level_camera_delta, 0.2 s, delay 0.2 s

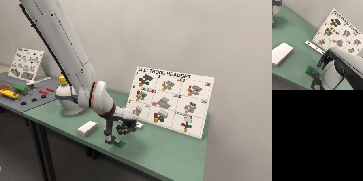R -63 428 534, 1 100 1, 54 -2 84, 13, tips 24 42 154, 25 91 156, 9 62 106, -14 57 94, -31 55 85. Base. Camera 1210, 1 36 93, 100 -4 0

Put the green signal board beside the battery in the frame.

R498521498500500500494t500505500i500496500m500500500r500500501l500500500 B500500500
